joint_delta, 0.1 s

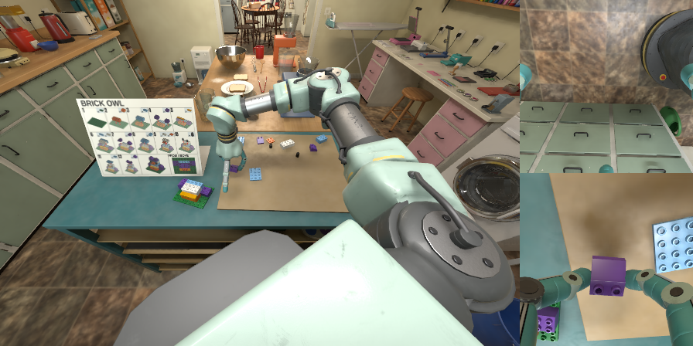R joints 93 35 -107 95 -115 89 12, 524 -188 927, 0 0 -100, -93 -36 0, 91, tips 0 -23 146, 18 15 149, -98 57 126. L joints 104 80 -85 117 -128 133 -101, 359 429 1095, 0 0 -100, 0 -100 0, 142, tips 0 82 147, 71 -41 147, -71 -41 147. Torso joints 404. Base. Head -32 50. Camera 91 -39 1434, 54 -34 -77, -53 -85 0

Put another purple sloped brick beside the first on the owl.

R495490511496499511566485t500508497i492489496m500499500 B500500500 E500500
